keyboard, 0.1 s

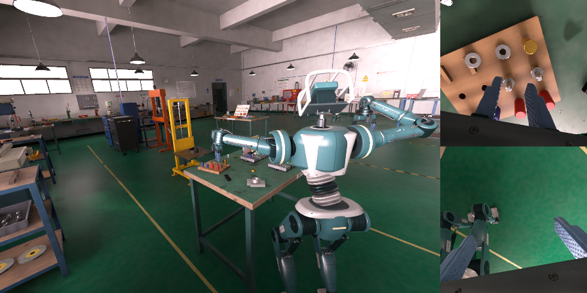R 914 301 1179, 0 100 0, 100 0 4, 110. L -44 488 1353, 0 100 0, 35 -1 -94, 34. Base. Camera 568, -2 27 96, 100 6 0

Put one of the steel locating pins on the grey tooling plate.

L> a3 f5
